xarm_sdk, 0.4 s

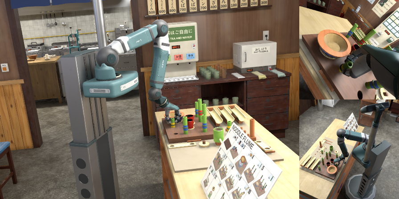R 277 312 82, -5 7 -100, 69 72 2, 19, tips 15 29 125, 24 64 125, 7 63 126. Base. Camera 880 -1406 736, -38 88 -27, 92 37 -8
arm.set_servo_cartesian([276.9, 311.8, 82.0, 179.1, -4.6, 136.3])
arm.set_gripper_position(171)
arm.move_thumb(15.3, 29.1, 124.5)
arm.move_index(24.2, 63.9, 125.4)
arm.move_middle(6.7, 62.8, 125.5)
base.move(0.0, 0.0, 0.0)

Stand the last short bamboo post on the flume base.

arm.set_servo_cartesian([276.9, 311.8, 81.9, 179.1, -4.6, 136.3])
arm.set_gripper_position(295)
arm.move_thumb(15.2, 22.8, 124.4)
arm.move_index(24.1, 70.8, 125.5)
arm.move_middle(7.0, 71.2, 125.4)
